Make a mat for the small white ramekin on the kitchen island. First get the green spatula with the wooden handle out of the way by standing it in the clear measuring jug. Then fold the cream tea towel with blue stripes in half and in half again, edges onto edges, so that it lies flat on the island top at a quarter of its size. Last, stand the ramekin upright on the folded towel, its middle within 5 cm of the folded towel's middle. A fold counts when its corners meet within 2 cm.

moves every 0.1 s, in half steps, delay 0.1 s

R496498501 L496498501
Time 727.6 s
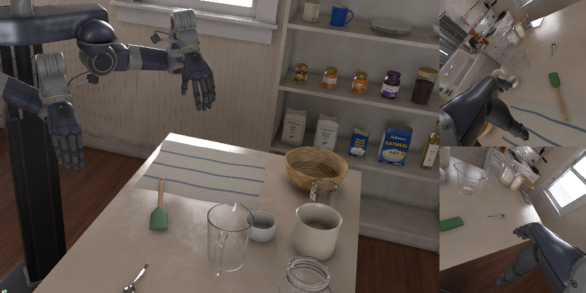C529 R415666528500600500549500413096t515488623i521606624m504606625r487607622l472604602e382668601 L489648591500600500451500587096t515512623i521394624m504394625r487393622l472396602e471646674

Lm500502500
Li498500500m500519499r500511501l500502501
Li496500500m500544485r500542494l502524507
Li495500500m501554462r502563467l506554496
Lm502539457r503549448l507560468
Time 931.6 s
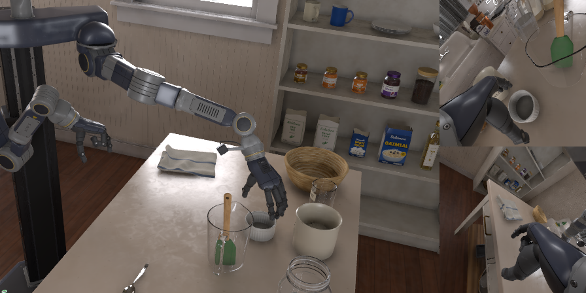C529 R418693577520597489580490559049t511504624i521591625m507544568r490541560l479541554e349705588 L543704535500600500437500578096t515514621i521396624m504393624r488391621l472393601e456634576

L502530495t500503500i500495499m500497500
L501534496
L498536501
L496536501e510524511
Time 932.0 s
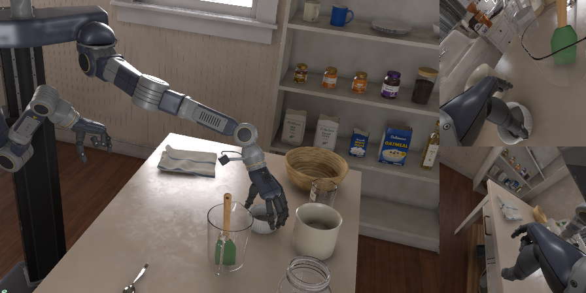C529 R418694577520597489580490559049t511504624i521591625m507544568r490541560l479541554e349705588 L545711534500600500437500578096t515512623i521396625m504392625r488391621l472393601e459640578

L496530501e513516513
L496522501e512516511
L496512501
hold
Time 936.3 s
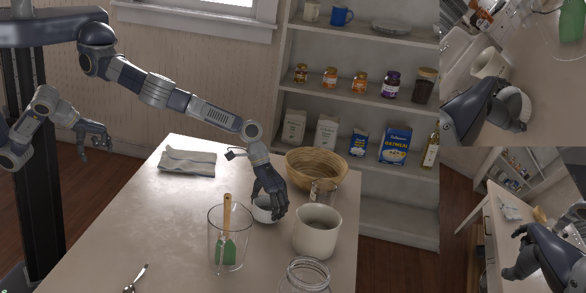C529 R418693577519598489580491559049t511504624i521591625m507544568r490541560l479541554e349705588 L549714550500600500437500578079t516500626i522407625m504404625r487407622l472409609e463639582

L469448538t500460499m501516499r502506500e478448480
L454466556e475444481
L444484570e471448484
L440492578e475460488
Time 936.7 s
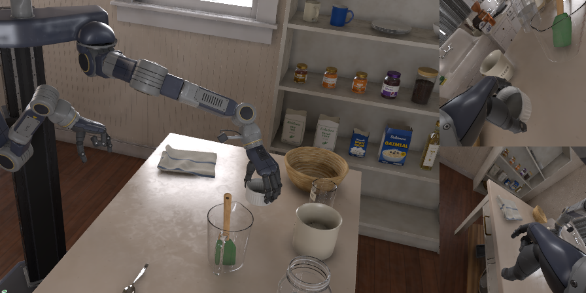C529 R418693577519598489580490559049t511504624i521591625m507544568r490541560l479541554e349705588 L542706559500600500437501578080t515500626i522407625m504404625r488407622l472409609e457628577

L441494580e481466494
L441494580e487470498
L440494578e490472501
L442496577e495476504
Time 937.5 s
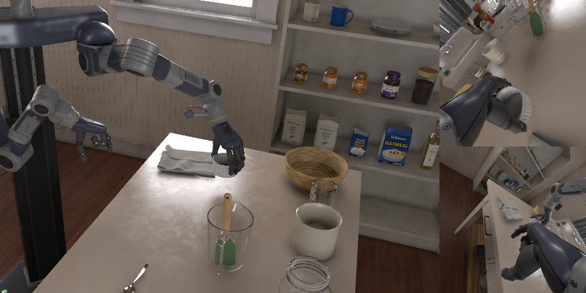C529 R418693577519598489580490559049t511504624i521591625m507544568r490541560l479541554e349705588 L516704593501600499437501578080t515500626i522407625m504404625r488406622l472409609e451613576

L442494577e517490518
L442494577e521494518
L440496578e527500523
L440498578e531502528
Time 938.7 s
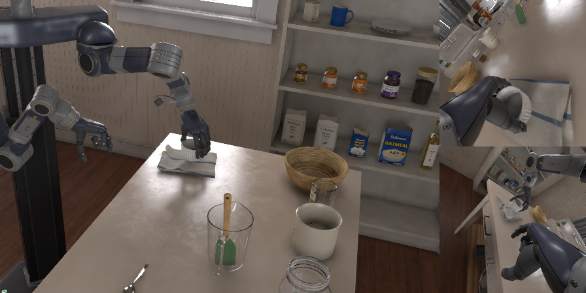C529 R418693577519598489580490559049t511504624i521591625m507544568r490541560l479541554e349705588 L490713628500600500437500578080t515500626i522407625m504404625r488407622l472409609e467619590

L498500501
hold
hold
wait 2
L496498501
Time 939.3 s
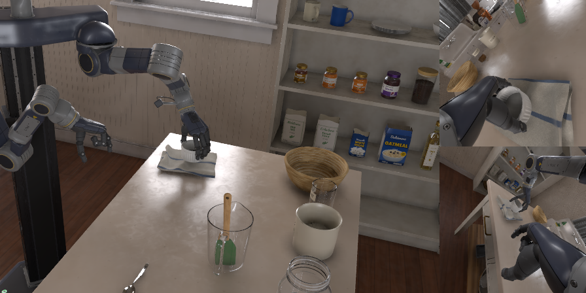C529 R418693577519598489580490559049t511504624i521591625m507544568r490541560l479541554e349705588 L490714628500600500437500578080t515500626i522407625m504404625r488407622l472409609e467620590

L496504501
L496508501
L498508501t500462499i497530498
L498508501
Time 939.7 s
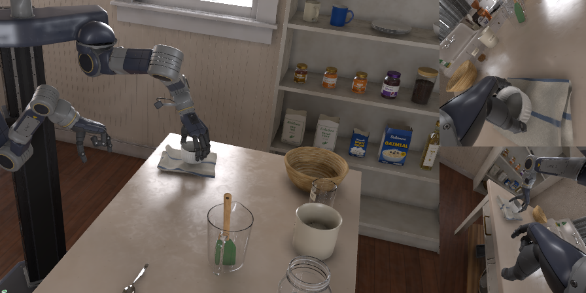C529 R418693577519597489580490559049t511504624i521591625m507544568r490541560l479541554e349705588 L489715628500600500437500578080t515500626i522407625m504404625r488407622l472409609e468621590

L496508501
L496508501
L498508501
L498508501
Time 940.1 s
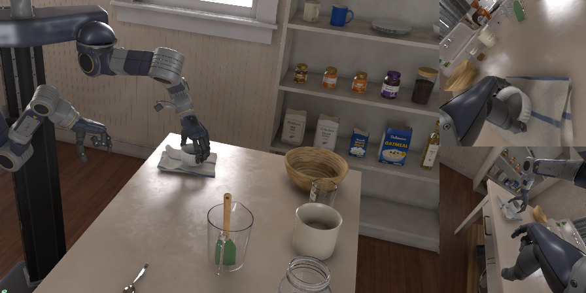C529 R418693577519597489580490559049t511504624i521591625m507544568r490541560l479541554e349705588 L489718628500600500437500578080t515500625i520407625m504404626r487407622l472409609e468623591

L496508501e504502505
L496508501t499463499r502507500
L498496501
hold
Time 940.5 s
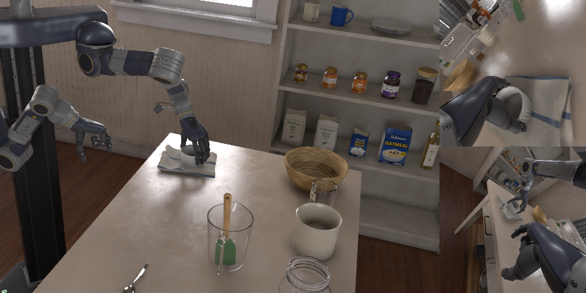C529 R418693577520597489580490559049t511504624i521591625m507544568r490541560l479541554e349705588 L489719628501600500437500578080t515500625i520407625m504404625r487407621l472409609e469624591

hold
hold
L496498501
hold
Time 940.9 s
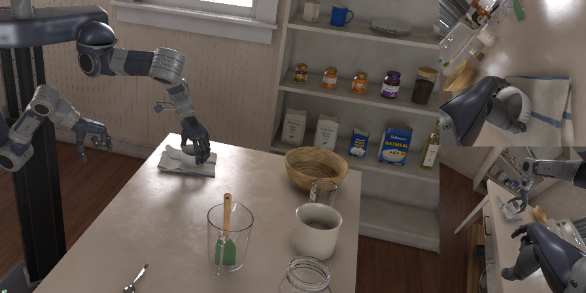C529 R418693577519597489580490559049t511504624i521591625m507544568r490541560l479541554e349705588 L490718628500600500437500578079t515500625i520407625m504404626r487407622l472409609e469623591

Lt499478501i499518500m501510500r501504500
Lt500496500i500503500m500502500r500501500
Lt500501500i500499500m500499500r500499500l500499500
Lt500502500i500497500m500497500r500497500l500497499
Lt500502500i499497500m500496500r500496500l500496499
Lt500504499i499494500m500494500r500491500l500493497
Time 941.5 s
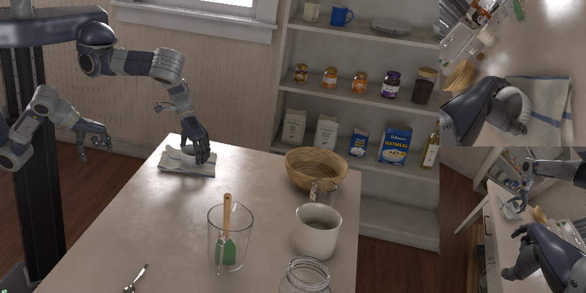C529 R418693577519597489580490559049t511504624i521591625m507544568r490541560l479541554e349705588 L490718628500600500437500578087t514504625i521404625m504402626r487404621l472407608e469623591

Lt500516494i500482495m500487497r500484497l500486492
Lt501519492i500481493m500488496r501485496
Lt501509496i501490496l500491495
Lt500501499i500499499l500494496
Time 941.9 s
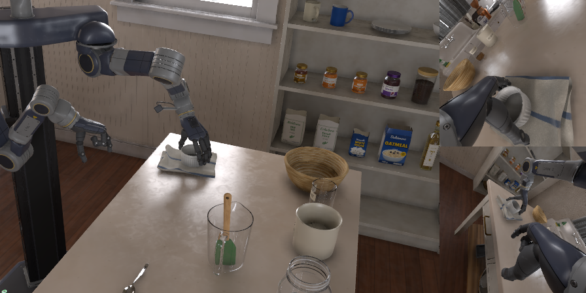C529 R418693577519597489580490559049t511504624i521591625m507544568r490541560l479541554e349705588 L490718628500600500437500578096t515521619i521385620m504388622r487388618l473397603e469623591

Lt500498501i500503501
Ll500496497
hold
hold
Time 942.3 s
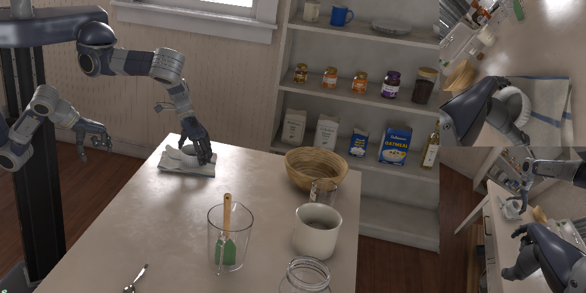C529 R418693577519597489580490559049t511504624i521591625m507544568r490541560l479541554e349705588 L490718628500600500437500578096t515519619i521387620m504387622r488386618l473393600e469623591

Ll499496497
hold
L496494501
L496484501l499496497
L498470501
L498452501l499497498
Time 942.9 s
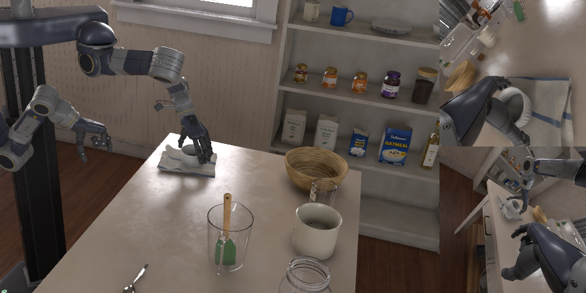C529 R418693577519597489580490559049t511504624i521591625m507544568r490541560l479541554e349705588 L490716628500600500437500578096t515519619i521387620m504387622r488386618l473391599e468623591

L497436503
L499428504l499499499e478452493
L506426513
L521426529e494482502
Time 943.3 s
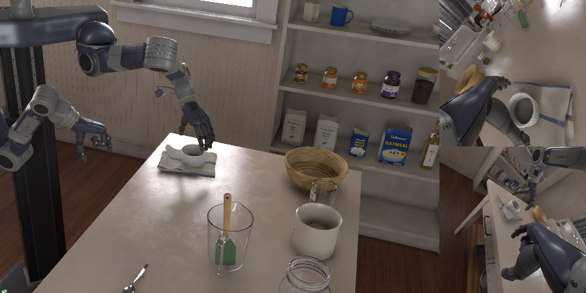C529 R418693577520597489580490559049t511504624i521591625m507544568r490541560l479541554e349704588 L490702628500600500437500578096t515519619i521387620m504387622r488386618l472389597e464614589

L531430542e508498512
L535438547e519508519
L532450544e524516519
L521466531e518516515
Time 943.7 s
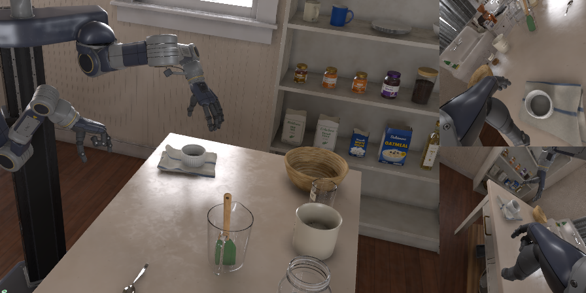C529 R418693577519598489580490559049t511504624i521591625m507544568r490541560l479541554e349705588 L497687637500600500437500578096t515519619i521387620m504387622r488386618l471389597e465612591

L510478518e511514507
Le507514502
hold
hold
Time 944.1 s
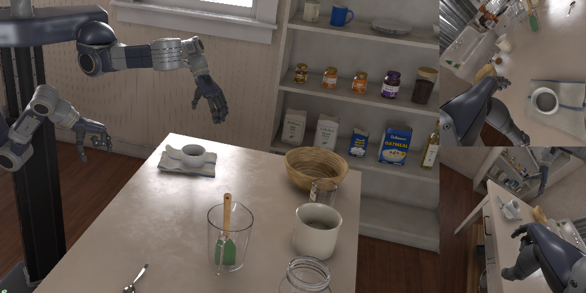C529 R418693577520597489580490559049t511504624i521591625m507544568r490541560l479541554e349704588 L500684641500600500437500578096t515519619i521387620m504387622r488386618l471389597e468615594

hold
hold
hold
L498498501
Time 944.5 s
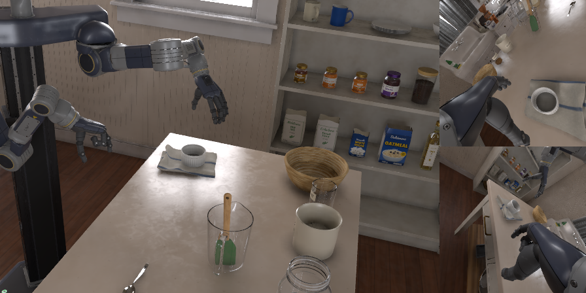C529 R418693577519597489580490559049t511504624i521591625m507544568r490541560l479541554e348704588 L500684641500600500437500578096t515519619i521387620m504387622r488386618l471389597e468615594

hold
hold
hold
hold
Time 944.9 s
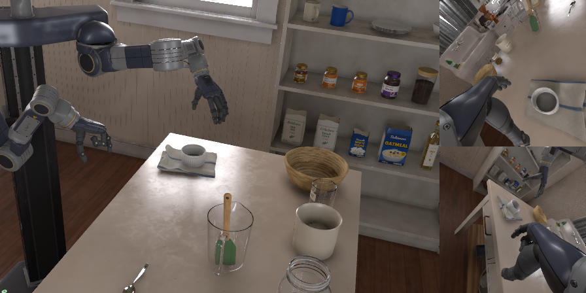C529 R418693577519597489580490559049t511504624i521591625m507544568r490541560l479541554e348704588 L500684641500600500437500578096t515519619i521387620m504387622r488386618l471389597e468615594

done
